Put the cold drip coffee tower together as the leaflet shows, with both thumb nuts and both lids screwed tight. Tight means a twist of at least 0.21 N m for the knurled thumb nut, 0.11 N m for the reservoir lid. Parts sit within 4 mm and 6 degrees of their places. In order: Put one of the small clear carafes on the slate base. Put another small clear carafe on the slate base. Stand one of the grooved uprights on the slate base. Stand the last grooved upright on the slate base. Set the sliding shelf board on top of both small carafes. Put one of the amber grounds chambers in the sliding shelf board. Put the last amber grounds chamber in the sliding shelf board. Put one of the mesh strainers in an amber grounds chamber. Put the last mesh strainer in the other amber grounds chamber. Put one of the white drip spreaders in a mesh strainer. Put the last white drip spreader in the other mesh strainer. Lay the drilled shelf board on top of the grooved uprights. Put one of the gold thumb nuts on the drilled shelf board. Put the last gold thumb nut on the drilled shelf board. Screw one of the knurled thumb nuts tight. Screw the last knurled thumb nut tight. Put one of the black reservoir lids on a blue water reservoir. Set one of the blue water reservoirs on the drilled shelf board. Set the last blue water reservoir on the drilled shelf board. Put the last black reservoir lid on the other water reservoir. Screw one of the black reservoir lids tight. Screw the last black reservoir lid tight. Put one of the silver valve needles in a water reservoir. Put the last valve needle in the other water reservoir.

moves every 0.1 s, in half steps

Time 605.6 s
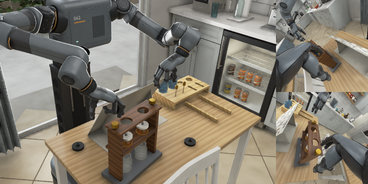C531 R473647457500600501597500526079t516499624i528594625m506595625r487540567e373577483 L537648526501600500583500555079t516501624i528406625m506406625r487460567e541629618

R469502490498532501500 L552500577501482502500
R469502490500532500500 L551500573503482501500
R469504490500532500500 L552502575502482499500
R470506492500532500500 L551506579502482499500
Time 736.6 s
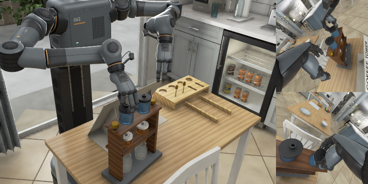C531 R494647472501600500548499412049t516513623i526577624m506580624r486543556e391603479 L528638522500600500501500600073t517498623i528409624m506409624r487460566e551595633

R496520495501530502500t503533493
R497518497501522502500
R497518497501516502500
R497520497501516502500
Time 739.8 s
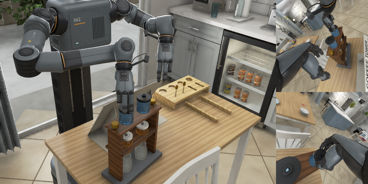C531 R494647471502600500502500400049t517513623i526577624m506580624r486543556e404607480 L529638523500600500501500600067t517495623i527412624m506411624r487460566e545624629

R499486498500496500500i500501500 L530508532500504500500t500487500i499513500m500512500
R499470498501494502500t500499500i500502500m500502500 L539510546500504500500t500498500i500501500m500501500
R497458499501490502500t500499500i500502500m500502500 L546512558500506500500t501489499i500505500m500505499r500500499
R490458497498482501500t500496500i500505500m500504500 L554516568500506500500t500498500i500503500m500504500r500500501e483496572
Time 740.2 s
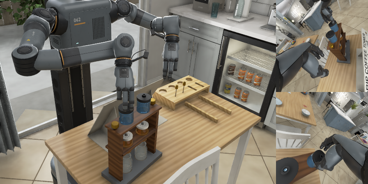C531 R494641470501600500507500400054t516511623i526579624m506583624r486543556e403605479 L537640533500600500505500600047t517485623i526421625m506420624r487460566e543622641

R481466494498476501500t500492500i501510500m500509500r500499504 L560520574500506500500t500497500
R470480487501472502500t500491500i501511500m500510500r500499505 L560522574502506499500t500496500i500503500m500502500r500500501
R462494484503470501500t500494500m500506500r500499505e432480500 L557524571502506499500t501485498i499508499m500506499r500500497
R461500484500470500500m500501500r500499505 L551528571502506499500t500499500i500501500m500501500r500500499
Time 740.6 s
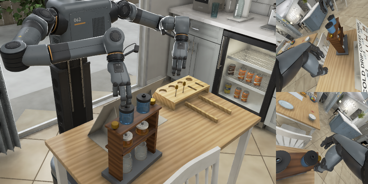C531 R489637468500600500527500404073t516502624i528590624m506593624r487542561e392601478 L550645549500600500509500600033t517476623i526428624m506426624r487460566e538621657

R461500486500470500500r500499505 L545530573502506499500t500505501i500497501e468502554
R461500486500470500500t501500500r500499504 L541534575500506500500i500495501r500500502
R462500484500470500500 L537540576501506502500i500498500r500500501
R462500484500470500500r500499501 L529546577503506501500
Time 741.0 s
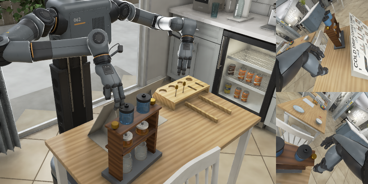C531 R480637465500600500548500412074t517501623i528591624m506592624r487541566e377597481 L559652565500600499514501599038t517481624i526425625m506426624r487460567e530622668

R462502482502470499500t500501500 L522550575502504499500
R462502482502468499500 L516554575502504499500
R461504484500468500500 L513558574502504499500
R461508486500470500500 L508560571
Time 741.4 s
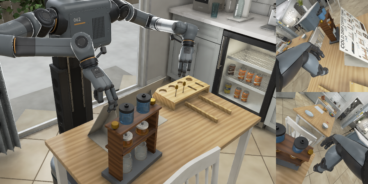C531 R472637461500600500567500426073t517502623i528591624m506592624r487540566e364591486 L563664581501600500517500599039t517481624i526426625m506426624r487460567e520625677

R461510486502470499500 L504560571502502499500
R464512487502470499500 L503558569502504499500
R464514487500472500500 L502558567
R466512489500474500500 L501556563501502502500
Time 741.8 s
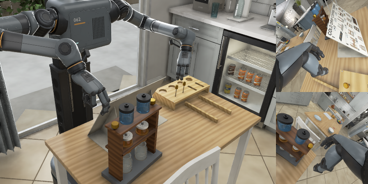C531 R464640459500600500582500443073t517502623i528591624m506592624r487540566e355584491 L564677596501600500519500598039t517481624i526426625m506426624r487460567e510627683

R469510490500478500500 L502552559501502502500
R476510492500482500500 L501544551
R481508494500484500500 L502538542502502499500
R485504495500488500500 L502532535502502499500
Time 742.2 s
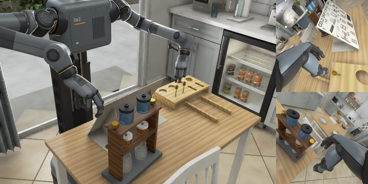C531 R458642457500600500590500456073t517502623i528591624m506592624r487540566e351580495 L564687607500600500520500598039t517481624i526426625m506426624r487460567e504628685

R490502495500494500500 L500526530
L500520523500502500500
L501514515
hold
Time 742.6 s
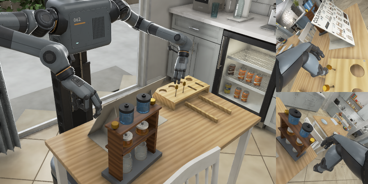C531 R457642456500600500591500458073t517502623i528591624m506592624r487540566e351579496 L564691613500600500522500598039t517481624i526426625m506426624r487460567e502629686

hold
hold
L500502500
L501508502
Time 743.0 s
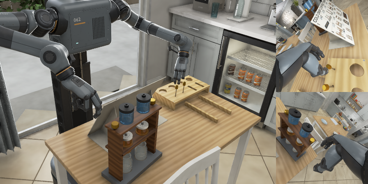C531 R457642456500600500591500458073t517502623i528591624m506592624r487540566e351579496 L564692613500600500522499598039t517481624i526426625m506426624r487460567e502629686

L501514504
L502518506
L501524504
L501528504
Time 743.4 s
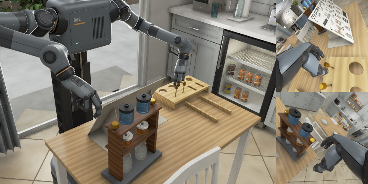C531 R457642456500600500591500458073t517502623i528591624m506592624r487540566e351579496 L565696614500600500522500598039t517481624i526426625m506426624r487460567e502630685

L501528502
L500524500
L500520500
L500516500
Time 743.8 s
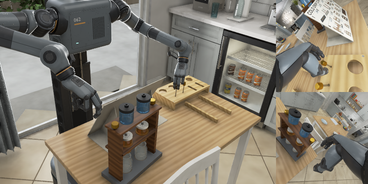C531 R457642456500600500591500458073t517502623i528591624m506592624r487540566e351579496 L565701614500600500522500598039t517481624i526426625m506426624r487460567e502632684

L501512502
L500510500
hold
hold
